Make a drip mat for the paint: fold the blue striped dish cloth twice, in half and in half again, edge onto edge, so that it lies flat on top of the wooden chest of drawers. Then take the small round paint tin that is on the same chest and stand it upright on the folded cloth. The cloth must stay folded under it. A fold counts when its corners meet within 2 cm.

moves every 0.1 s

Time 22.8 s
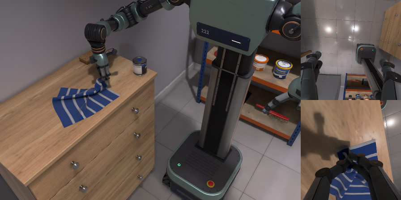C543 R443694495500600499558499419000t500493645i512504647m488504647e473652567 L602642377500600500420500560126t500575645i512426647m488426647e659550421

R473479520502500499500
R472481522503500499500
R474486526504500498500
R476491528505500497500
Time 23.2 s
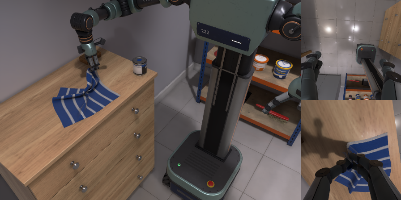C543 R431686504503600504558501419000t500493645i512504647m488504647e468640571 L602642376500600500420500560126t500575645i512426647m488426647e659550421

R479495527505500497500
R485497521504500498500
R493498512
R499499505
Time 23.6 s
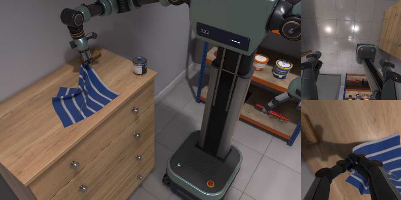C543 R424685513507599509558504419000t500493645i512504647m488504647e467637571 L602641377500600500420500560126t500575645i512426647m488426647e659550421

hold
hold
hold
hold
hold
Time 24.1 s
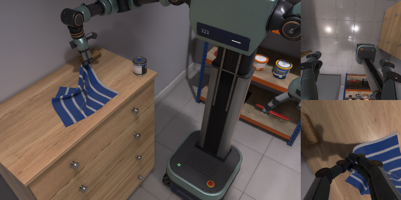C543 R424685513506599509558504419000t500493645i512504647m488504647e467636572 L602642377500600500420500560126t500575645i512426647m488426647e659550421

R502499501
hold
hold
hold
R499502501501494501500
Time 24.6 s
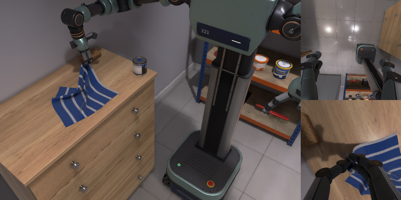C543 R424685513506599509558504419000t500493645i512504647m488504647e467636572 L602642377500600500420500560126t500575645i512426647m488426647e659550421

R496506502501488502500
R494509503501485503500
R493510503502484503500
R493510503502483503500
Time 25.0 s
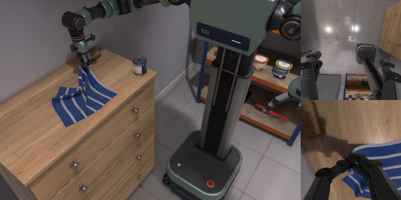C543 R421689514501599512574508433000t500493645i512504647m488504647e468640570 L602642377500600500420500560126t500575645i512426647m488426647e659550421

R493510503501483503500
R494510503502483504500
R494510503502483504500
R493511503502483503500
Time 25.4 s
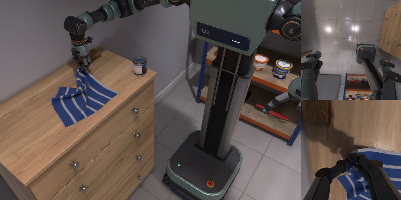C543 R417694515492599514588513454000t500493645i512504647m488504647e469643571 L602642377500600500420500560126t500575645i512426647m488426647e659550421

R493511503503483503500
R494511503503483503500
R495511504503483503500
R495511505503483504500
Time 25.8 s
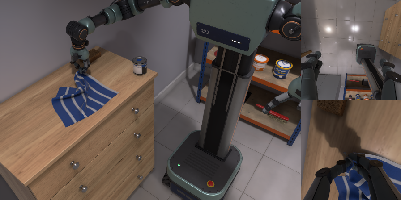C543 R414699516485598515596518479000t500493645i512504647m488504647e470645571 L602642376500600500420500560126t500575645i512426647m488426647e659550421

R496512505503483504500
R497512505503484503500
R497512505503484503500
R497509504503486503500
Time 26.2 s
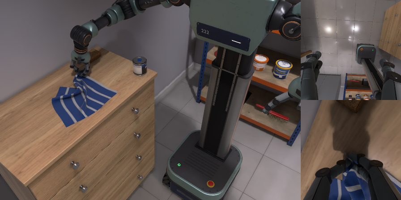C543 R411705518476596515597523505000t500493645i512504647m488504647e472645574 L602642377500600500420500560126t500575645i512426647m488426647e659550421

R499507503502490502500
R500504502501494501500
hold
hold
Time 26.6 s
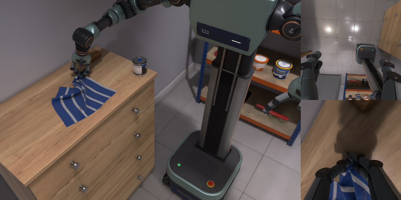C543 R411707518473595514596525515000t500493645i512504647m488504647e473645575 L602642376500600500420500560126t500575645i512426647m488426647e659550421

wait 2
Rt500518490i500486493
Rt500510494i500494496m500492495
Rt500492499i500511499m500510499
Rt500478500i500524500m500523500
Rt500475501i500526500m500526500
Rt500482501i500518501
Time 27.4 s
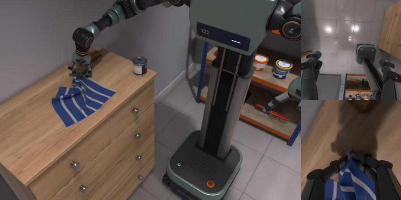C543 R411707518473595514596525515030t500475645i512523646m488522647e473645575 L602642377500600500420500560126t500575645i512426647m488426647e659550421

Rt500493500m500509500
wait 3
Rm500502501
hold
R501498501
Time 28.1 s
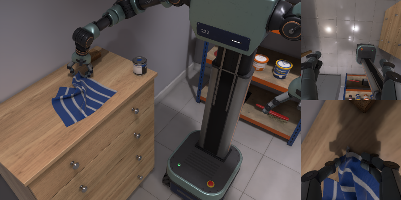C543 R411707518473595514596525515044t500468645i512531647m488530647e473645575 L602642377500600500420500560126t500575645i512426647m488426647e659550421

R502489499498503499500
R503479497496506496500m500502500
R501473494495509494500m500500499
R499473492494511493500
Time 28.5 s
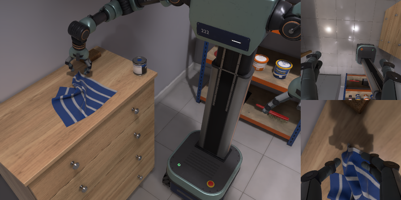C543 R411698516481598511598519503045t500468645i512531647m488531646e470640574 L602642377500600500420500560126t500575645i512426647m488426647e659550421

R497478489493512492500m500499500
R495484489492512491500
R494488488493513491500
R493491489494513491500
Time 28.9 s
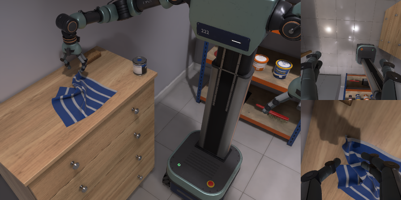C543 R409692511496600503598505483045t500468645i512531647m488530647e467644566 L602642377500600500420500560126t500575645i512426647m488426647e659550421

R494494490494512491500
R495495492495512490500
R495495493495512490500
R495496493494511490500
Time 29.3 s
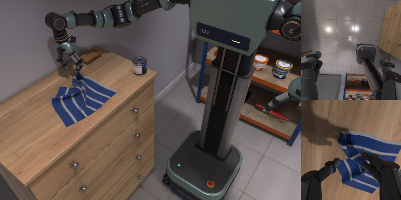C543 R406690507511599494593487466045t500468645i512531647m488530647e465648555 L602642376500600500420500560126t500575645i512426647m488426647e659550421

R495497493494511489500
R495497493495511489500
R495497494495511489500
R496497494495511489500
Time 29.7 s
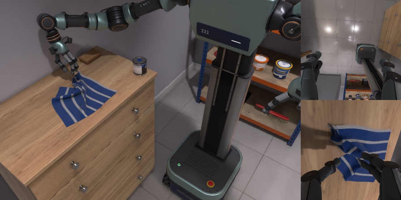C543 R404689503527595482582468453045t500468645i512531647m488530647e462646545 L602642376500600500420500560126t500575645i512426647m488426647e659550421

R496497494496511488500
R495497494497510488500
R496498494497508489500
R498498496498507491500
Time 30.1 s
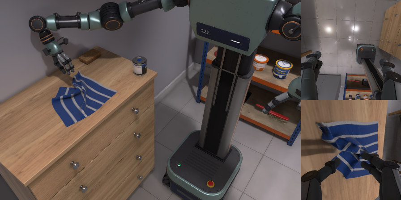C543 R402689500540587473567452444045t500468645i512531647m488530647e457637532 L602642376500600500420500560126t500575645i512426647m488426647e659550421

R501498498499504495500
hold
hold
hold
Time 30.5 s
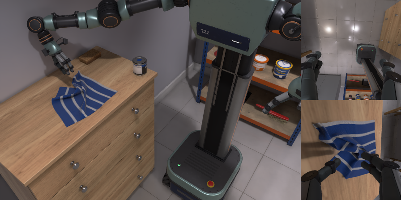C543 R402688500542586472565450443045t500468645i512531647m488530647e456632529 L602641377500600500420500560126t500575645i512426647m488426647e660550421

R498500498503504501500
R495500495505509503500
R494500493506512504500
R494502494507514504500
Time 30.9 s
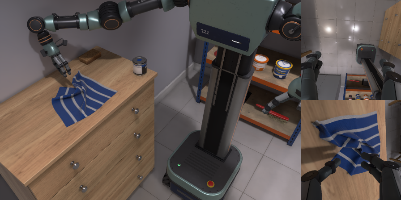C543 R399689497535590473558457431045t500468645i512531647m488530647e457635529 L602642376500600500420500560126t500575645i512426647m488426647e659550421

R495502494508515504500
R496502495508515505500
R496502495508515505500
R496503496507515505500
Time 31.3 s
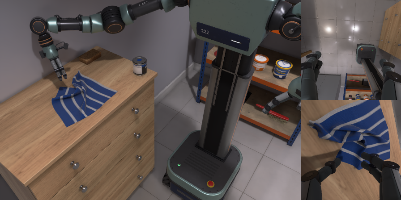C543 R396691495522595478543470415045t500468645i512531647m488530647e459641531 L602641377500600500420500560126t500575645i512426647m488426647e659550421

R497504496507515505500
R497505496508515504500
R498505496508514504500
R498506496507514505500
